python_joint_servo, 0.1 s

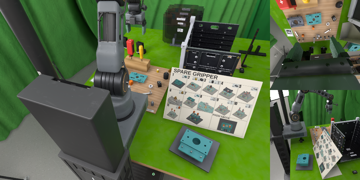R joints -10 21 95 0 64 9, 516 77 374, -1 0 -100, 0 -100 0, 84. Torso joints 592. Base. Camera -363 -300 851, 63 31 -71, 37 -93 -7
arm.servo_j([-0.167, 0.361, 1.661, 0.002, 1.125, 0.165])
arm.gripper.move(0.084)
torso.move(0.592)
base.move(0.000, 0.000, 0.000)

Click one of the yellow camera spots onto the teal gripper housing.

arm.servo_j([-0.119, 0.467, 1.668, 0.002, 1.004, 0.117])
arm.gripper.move(0.048)
